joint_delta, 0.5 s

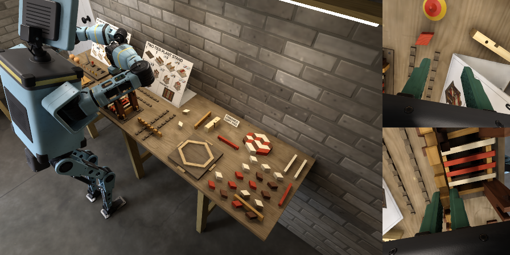R joints 119 23 -96 110 -81 86 -5, 404 -55 183, 1 -1 -100, -100 -1 -1, 12. L joints 111 21 -93 74 -87 89 -36, 568 112 153, 0 0 -100, 100 0 0, 46. Torso joints 471. Base. Camera -210 -1157 1076, 50 45 -74, 66 -75 0

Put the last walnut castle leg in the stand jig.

R487500491502485491502488 L500500500499500500500500 B500500500
